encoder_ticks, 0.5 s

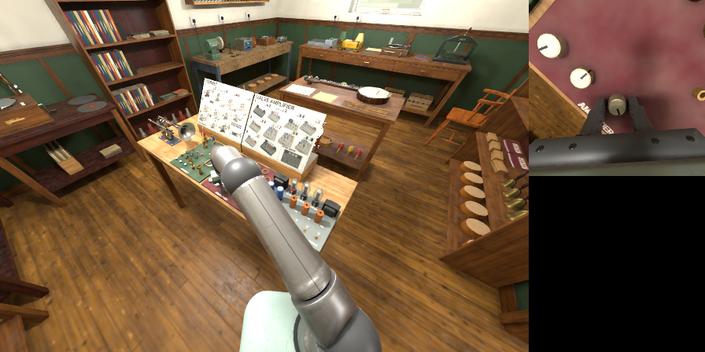R joints -43 61 -14 63 14 58 5, 582 395 27, 0 0 -100, 40 -92 0, 35. Torso joints 505. Head 5 46. Camera 13 156 718, 70 6 -72, 8 -100 0
1556,2737,1887,2767,2211,2705,2106,35,505,2100,2569

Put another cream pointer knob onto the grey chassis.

1557,2738,1888,2763,2211,2707,2106,17,505,2099,2569
